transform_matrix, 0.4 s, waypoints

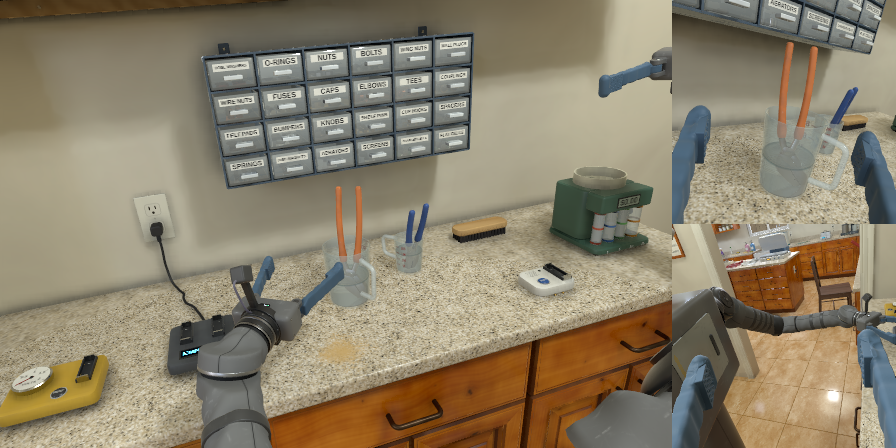R 344 -228 433, -12 98 -14, 99 12 -3, 124. L 650 244 158, 63 -78 7, -78 -63 1, 124. Camera 12 525 533, 80 -45 -39, -52 -85 -8
right matrix: 0.016 0.992 -0.124 0.344 0.139 0.120 0.983 -0.228 0.990 -0.032 -0.136 0.433; gripper: 0.124
left matrix: -0.038 -0.778 0.628 0.650 0.063 -0.629 -0.775 0.244 0.997 0.010 0.073 0.158; gripper: 0.124

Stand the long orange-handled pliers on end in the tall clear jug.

done
